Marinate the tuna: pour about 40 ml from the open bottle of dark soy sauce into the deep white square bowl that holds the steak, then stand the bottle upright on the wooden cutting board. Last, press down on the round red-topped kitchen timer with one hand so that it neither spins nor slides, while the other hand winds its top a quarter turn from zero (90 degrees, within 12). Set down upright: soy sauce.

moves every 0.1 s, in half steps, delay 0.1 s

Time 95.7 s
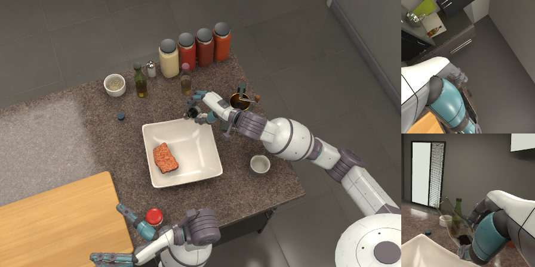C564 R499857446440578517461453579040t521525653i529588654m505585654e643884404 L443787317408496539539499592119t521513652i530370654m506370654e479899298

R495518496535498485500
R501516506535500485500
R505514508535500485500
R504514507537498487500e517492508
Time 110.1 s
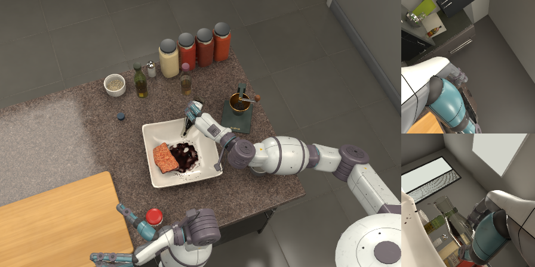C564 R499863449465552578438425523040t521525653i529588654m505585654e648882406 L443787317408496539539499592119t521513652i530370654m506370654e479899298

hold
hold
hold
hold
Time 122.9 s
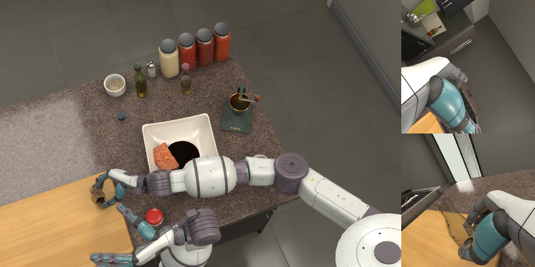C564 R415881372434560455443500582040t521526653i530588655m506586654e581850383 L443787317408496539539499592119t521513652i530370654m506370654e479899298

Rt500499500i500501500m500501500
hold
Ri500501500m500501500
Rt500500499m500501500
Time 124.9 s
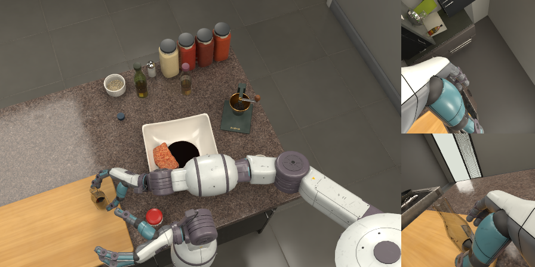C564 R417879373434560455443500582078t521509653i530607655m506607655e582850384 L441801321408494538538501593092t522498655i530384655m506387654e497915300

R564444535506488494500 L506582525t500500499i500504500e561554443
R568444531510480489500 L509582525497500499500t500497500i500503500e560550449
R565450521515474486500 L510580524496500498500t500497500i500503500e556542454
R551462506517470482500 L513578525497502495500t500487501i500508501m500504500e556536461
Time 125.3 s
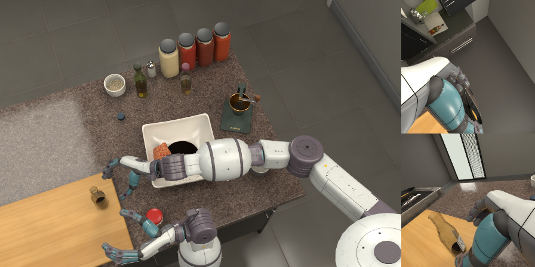C564 R430869379441566453436498577078t521509653i530607655m506607655e593842396 L443818326408494538538503593087t522496653i530389655m506390654e509927288

R536474497519468481500 L516578525496502493500t500499500i500501500m499500500e554532466
R525484487519468481500 L520576525495502492500i500499500m500499500e555528471
R521488485518468484500 L526574526494504490500e553526476
R519488481518466487500 L532570525493504485500e552522484
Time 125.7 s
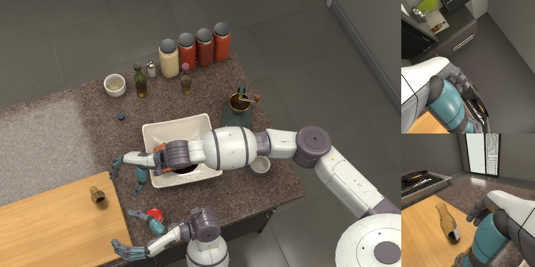C564 R438865379460578452421497561078t521508653i530607655m506607655e597831400 L446834332408499539539504592082t521493654i530391655m506390654e520934280

R519492481518464487500 L537568526492506484500e550520490
R519492481517464489500 L542562526493506481500e550516497
R520496483516466492500e491480494 L546562525492506479500e545514500
R521494480515464493500e492472495 L551558525492508479500e528510496
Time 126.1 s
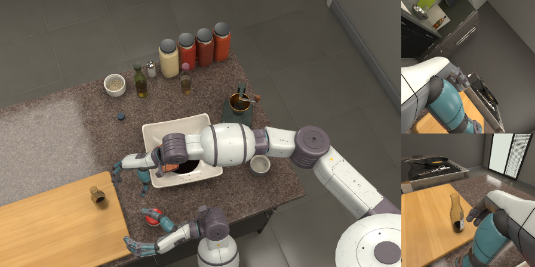C564 R443864375478586455408497540078t521508653i530607655m506607655e594827398 L454848337410512542543504590084t521494653i530390655m506390654e531938277

R521494480516464495500e490480492 L551558525491508478500e528510499
R520496478514464496500e490496492 L548556524491508478500e536510506
R520496478512464497500e490492492 L545554524492508479500e545510508
R521498480511462498500e490486492 L544554522493506481500e546510502
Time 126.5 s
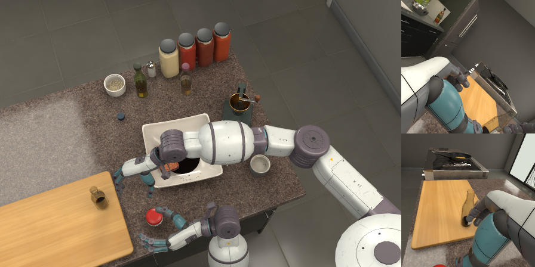C564 R448863371491592461401497515078t521508653i530607655m506607655e593824397 L465860342415527546548503588084t521494653i530390655m506390654e538940277

R521496480511462498500e489488490 L538550519494506483500e542508500
R520498478510462501500e489490490 L531548516493504485500e537508496
R520500478510462501500e489488490 L526546512495504489500e534508491
R519500481509464499500e486492490 L522542512496504490500e530506488
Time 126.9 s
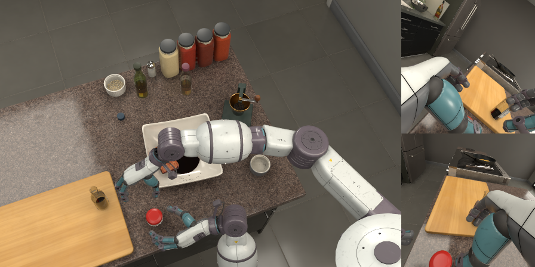C564 R452863367501594467401497488078t521508653i530607655m506607655e591822395 L472871346420538547551501586084t521494653i530390655m506390654e547942277

R520504478509464499500e484502486 L518540510497504492500e525506484
R518508479509466499500 L510536505499502494500e521504480
R516512483507470500500 L506532501e516504481
R514514484507474500500 L503518501499500498500e509502488
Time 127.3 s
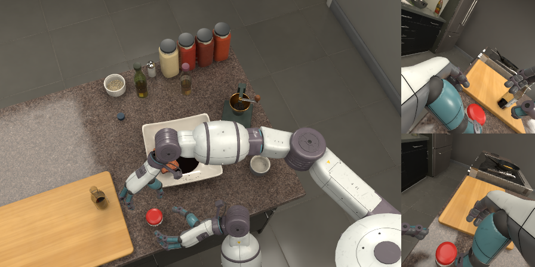C564 R457864363508596475407498464078t521508653i530607655m506607655e588821393 L476879348423542548553500585084t521494653i530390655m506390654e552943274

R513522487506478499500
R510528489504482500500
R507534493503488501500
R505524497
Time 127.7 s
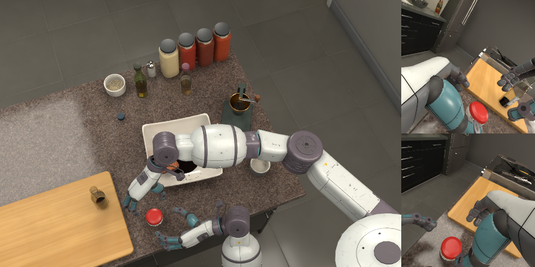C564 R459869361511597480413499450078t521508653i530607655m506607655e586824392 L476881347423543548553500585084t521494653i530390655m506390654e554944272

hold
R500500500
hold
hold
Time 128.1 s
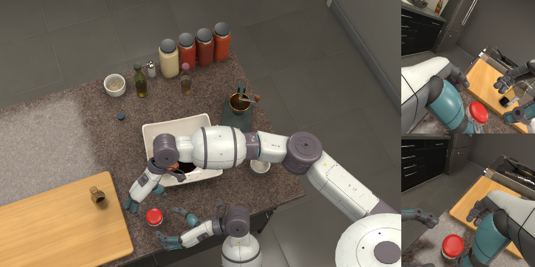C564 R460871361511597481414500449078t521508653i530607655m506607655e587826392 L476881348424543548553500585084t521494653i530390655m506390654e553944272

Lt500502500i499497500m500506499
Lt500508500i497490500m500527489
Lt500515500i494488500m501550463
Lt500516499i493485498m502546446
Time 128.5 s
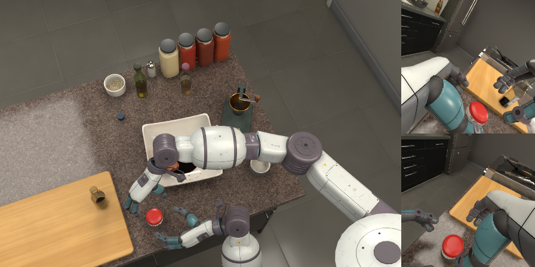C564 R459871361511597480414500449078t521508653i530607655m506607655e587826392 L476881348424543548553500585083t521499654i528383655m506408648e553944272

Lt500511498i495490498m502526453
hold
Lm501501491
hold
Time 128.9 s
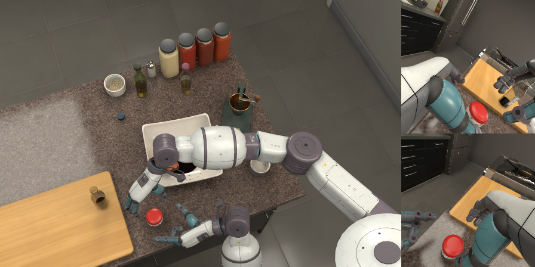C564 R459871361511597481414500449078t521508653i530607655m506607655e587826392 L476881348424543548553500585084t521513652i522371653m508445595e554944272

hold
hold
hold
hold
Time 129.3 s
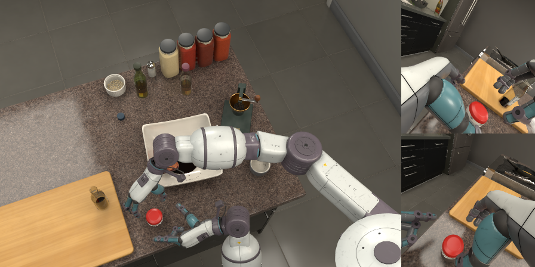C564 R459871361511597481414500449078t521508653i530607655m506607655e587826392 L476881348424543548553500585085t521513652i522371653m509445593e554944272

R502512496 L493512504t500492501i500503501
R504524495 L486524508t500489502i500506502
R505536492 L479536511t500487501i500509501
R505538492 L475538513t500489500i500510500
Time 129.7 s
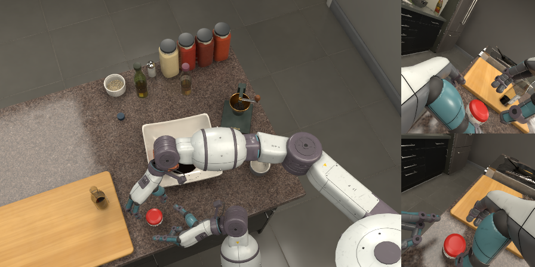C564 R460874360511597481414500449078t521508653i530607655m506607655e587827392 L474884349423543548553500585074t521505653i522375654m509445593e554944271

R508542490e505516504 L473540514t500491500i500510500e495500480
R508540490 L476540515t500497500i500504500e492500484
R506534491 L476536515t500498500i500505500e494500487
R505532492 L478532514t500496500i500504500e497500492
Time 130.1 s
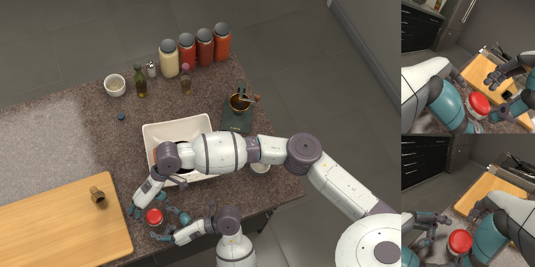C564 R461882358511597481414500449078t521508653i530607655m506607655e588831393 L469892352423543548553500585060t522496653i522386655m509445593e553944267

R506528494 L479524511t500485500i500513501m500501497e495498496
R506526494 L483522511t499500500i500501500m500501500e495500496
R504520495 L485516509t500504500
R502514496 L488510507
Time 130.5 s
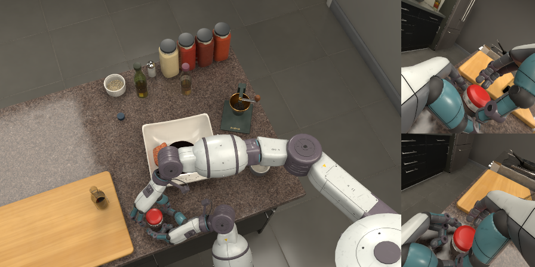C564 R462887357511597480414500449078t521508653i530607655m506607655e590834394 L465897354423543548553500585049t521489654i522394655m509446592e552944266

R502508499 L493504504
hold
hold
hold
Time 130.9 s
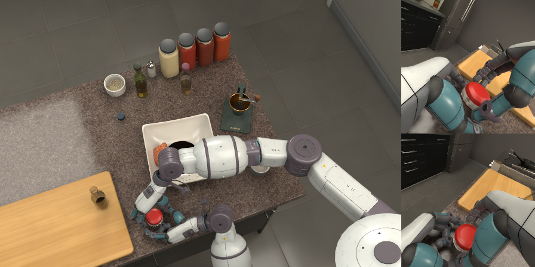C564 R463889357511597481414500449078t520509653i530607655m506607655e590835394 L464898355423543548553500585056t521494653i522390655m509446593e552944266

Rt501505500i500497500m500496500 Li500504500
Rt501507500i500496500m500495500 Li500505500
Ri500496500m500495500 Li500505500
Rt500505500i500495500m500495500 Li499505500
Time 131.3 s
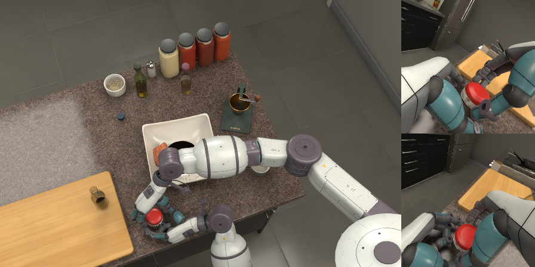C564 R463889356511597481414500449069t521514653i530604655m506603655e590835394 L463898355423543548553500585054t521495653i522394655m509446593e552944266

Rt500504500i500495500m500495500 Li500505500
Rt500504500i500495500m500495500 Li500505500
Rt500504500i500495500m500495500 Li500505500
Ri500495500m500495500 Li500505500
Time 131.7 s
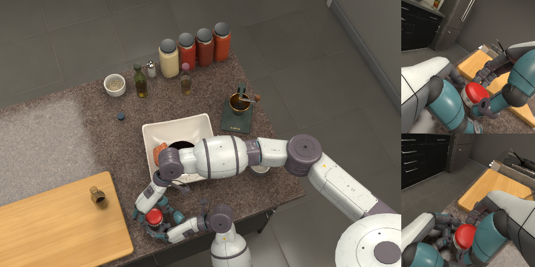C564 R463889356511597480414500449059t522518653i530599655m506598655e590835394 L463898355423543548553500585051t522495653i522400655m509446593e552944266

Rt500503500i500500499m500501500 Li500505500
Rt501511499i500493499m500497499 Li500505500
Rt502525496i500485498m500492498 Li500505500
Rt503535492i500477496m500487497 Lt500499500i500501500
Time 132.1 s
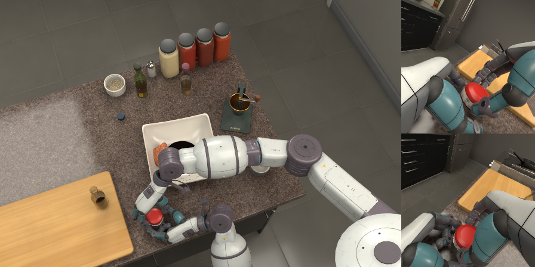C564 R463889357511597481414500449055t522521653i530597654m506596654e590836394 L463898355423543548553500585049t522495653i521405655m509446593e552944266

Lt500490500i501509499m500500498
Rt502535491i499476495m500486497 Lt501478499i503520496m500500496
Lt502467497i505532492
Rt502536491i499477495 Lt502471496i505532491m500500496
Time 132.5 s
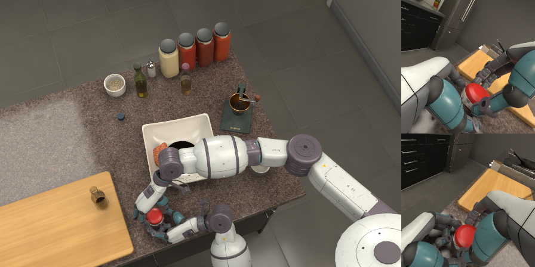C564 R463889357511597480414500449053t522521653i530595654m505594654e590835394 L463898355423543548553500585038t522486653i522409654m509446590e552944266

Rm501488497 Lt502466493i506536489m500500496
Lt502465493m500500496
R499502498 Lt502466493m500500496
Li505537489m500500496
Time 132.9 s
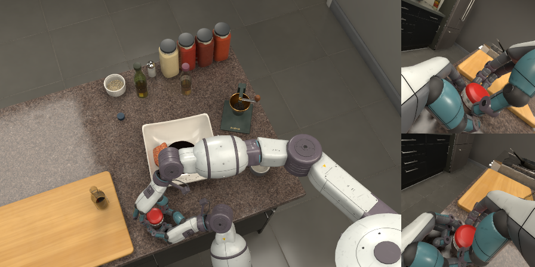C564 R463889357511597481414500449053t522521653i530594654m505594655e590835394 L463898355424543548553500585036t522484653i523409654m509446585e552944266

hold
Lm500500496
hold
L500502500e492498495
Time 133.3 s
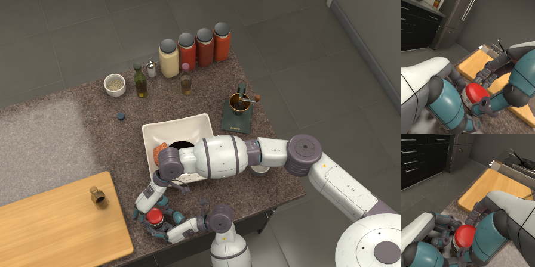C564 R463889357511597481414500449053t522521653i530594654m505594655e590835394 L463898355423543548553500585036t522484653i522409655m509446581e552944266

R500502500 L500504500m500498499e481498488
R500502500500504500500 L500506500e480496487
R501502502500510500500 Le489498493
R501502502500520500500
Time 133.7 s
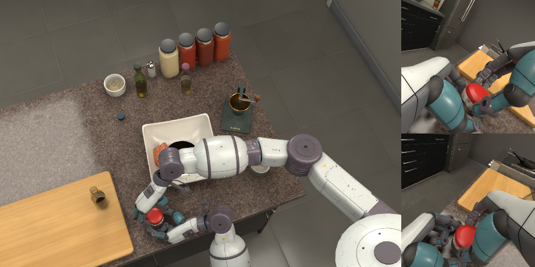C564 R463889357511597480413500451053t521521653i530594654m505594655e590835394 L463898355423543548553500585037t523485653i523410655m509444579e549943265

R501502502500528500500
R501502502500534500500
R501502502498536501500e528466523
R503502501498536501500e527468521
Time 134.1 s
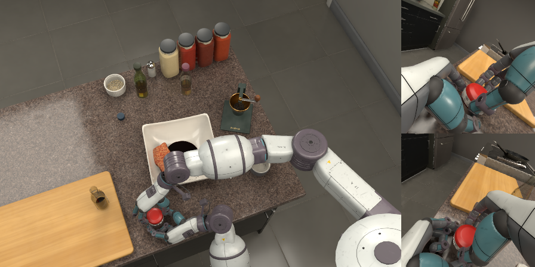C564 R463889357507597478405500469052t521521653i530594654m505594655e594832398 L463898355423543548553500585038t523485653i523410655m509444579e549943264

R503502501500536500500e522480517
R503502501500538500500e518496514
R501502502500538500500e516504511
R501502502501538502500e515510509
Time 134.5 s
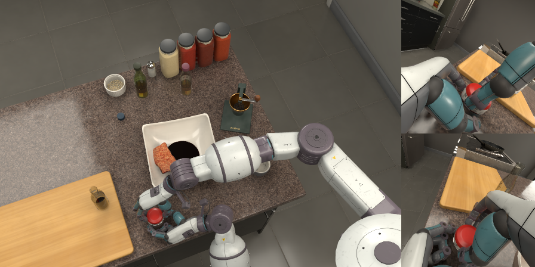C564 R463889357501597477400500495052t521522653i530595654m505595655e599828401 L463898355423543548553500585038t523485653i523411655m509444579e549943264

R503502501503536501500e511516507
R503502501502536499500
R501502502500538500500
R500502500500538500500e499504498
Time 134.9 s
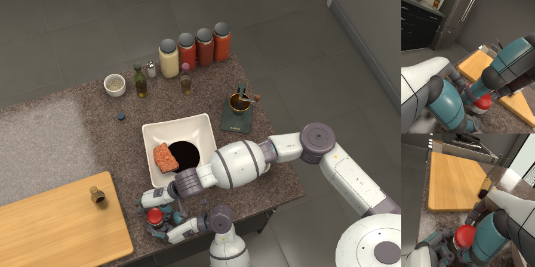C564 R463889357495597478402500521052t521522653i530595654m505595655e601830403 L463898355423543548553500585038t523486653i523411655m509444579e549943264

R501502502500536500500e498526497
R501502502502536499500e490530492
R502502499502538499500
R502502499502538499500 L498504501
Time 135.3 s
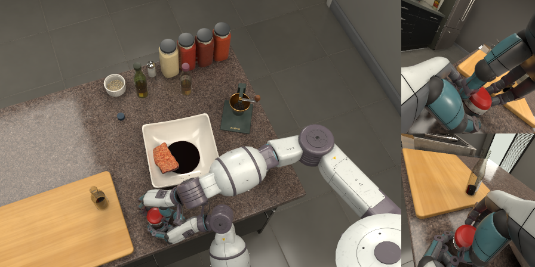C564 R463888357489597479411500546052t521522653i530594654m505595655e600833402 L463898355423543548553500585038t523486653i523411655m509444579e549943264

R502502499502536499500
R502502499502536499500
R502502499502536499500e476490484
R502502499500536500500
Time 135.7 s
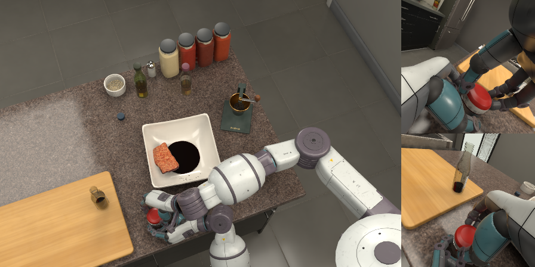C564 R463888357484597483426500567052t521522653i530595654m505595655e597833400 L463898355423543548553500585038t523486653i523411654m509444579e549943264

R502502499501536497500
R502502499501534497500
R499504498502528499500 Lt502464493i505534489
R502502499502518499500
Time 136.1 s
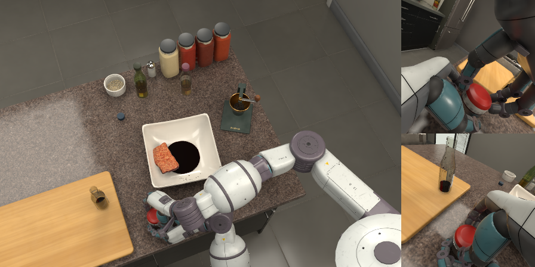C564 R463888357481597487445500583052t521522653i530594654m505595655e593833397 L463898355423543548553500585038t523486653i523411654m509444579e549943265

hold
hold
Rt501527494i499483497m501490497
Rt500509499i500494499m500497499
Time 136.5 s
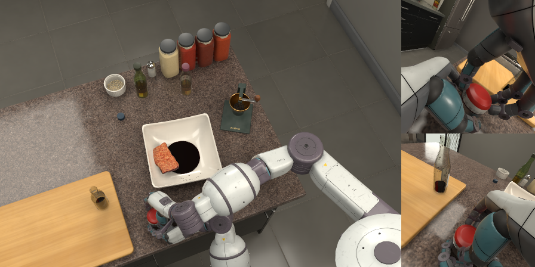C564 R463888357480597489449500586052t522522653i530594654m505595655e591833395 L464898355423543548553500585038t523486653i523411654m509444579e549943264

Rt500499500i500501500m500501500
hold
Rt500499500
Ri499500500m500501500
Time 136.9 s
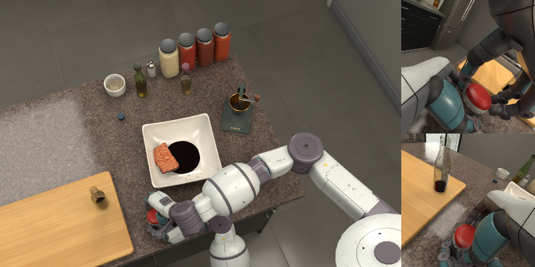C564 R464888357480597489449499586056t522520653i530597654m505597655e591833395 L464898355423543548553500585038t523486653i523411654m509444579e549943264

Rt500497500i500502500m500503500
Rt499493500i500507500m500507500
Rt499490500i500511500m500509500
R498502501t500491500i499512500m500509500
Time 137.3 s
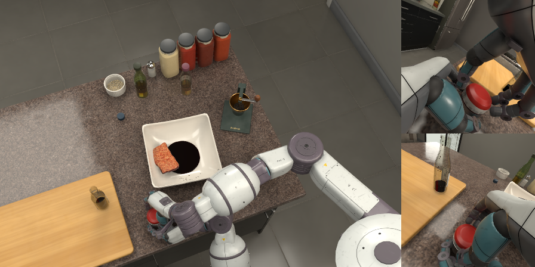C564 R464889357480597489449499586065t522515653i530601655m505601655e591833395 L463898355423543548553500585038t523486653i523411654m509444579e549943265

Ri499505500m500505500
Rt500498500i499500500
Ri500498500m501500500
hold
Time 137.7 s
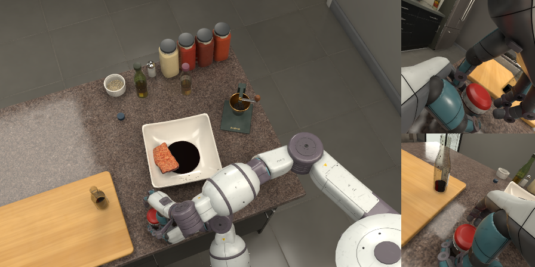C564 R464889357480597489449500586079t521508653i529608655m505608655e591833395 L463898355423543548553500585038t523486653i523411654m509444579e549943265

Re500494500
hold
R500498500
R501484502
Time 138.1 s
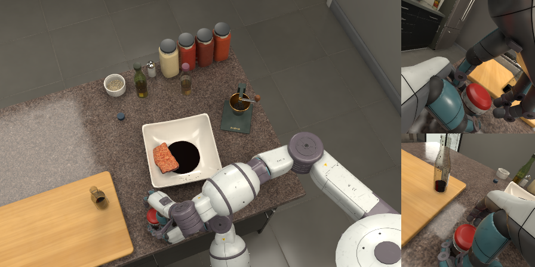C564 R464889357480597489449500586079t521508653i530608655m506608655e591832395 L463898355423543548553500585038t523486653i523411654m509444579e549943264

R503462505i500499500
R505442508e507466507
R505428508e507458507
R500416512e505454504
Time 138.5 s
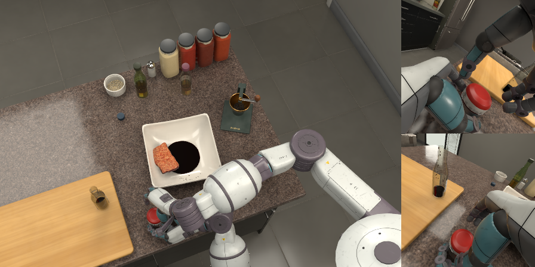C564 R464880358480597489449499586078t521508653i529607655m506608655e591829396 L463898355423543548553500585038t523486653i523411654m509444579e549943264

R497412514e500448500
R492414514e503422498
R493422511e501418494
R489428509e504414491
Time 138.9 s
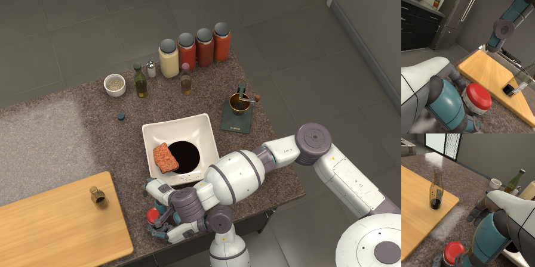C564 R464863360480597489449499586078t521508653i529607655m506608655e592817396 L463898355423543548553500585038t523486653i523411654m509444579e549943264

R491440508e503428489
R489446509e501444490
R493460507e500470493
R494478506e497488495
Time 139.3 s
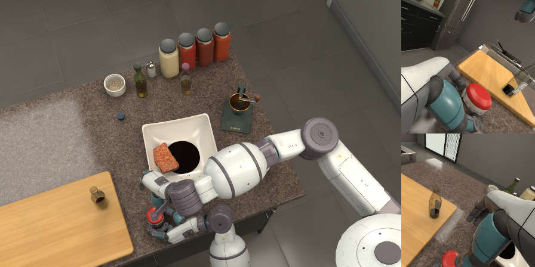C564 R462851362481597489449500586078t521508653i529607655m506608655e592802394 L463898355423543548553500585038t523486653i523411654m509444579e549943264

R497490502e498492497
hold
hold
L498500501t501472496i503526493
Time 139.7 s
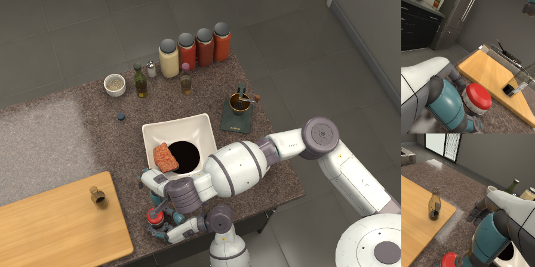C564 R462849362481597489449500586078t521508653i529607655m506608655e592800393 L463898355423543548553500585038t523486653i523411655m509444579e549943265

L498498501t500491500i501509499
L498498501t500501500i501500500
Li500499500
Lt501500500
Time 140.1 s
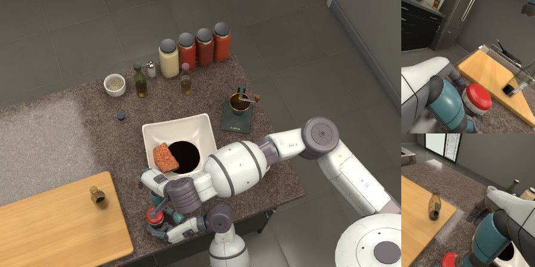C564 R462849362481597489449500586078t521508653i529607655m506608655e592800393 L463898355424543548553500585041t523488653i523410655m509444579e549943265

L502496499t501500500i500499500
L508488495t501502500i500498500
L514474489t500504500i500491500m500501504
L516460488t499506500i499486500m500500507e494498513
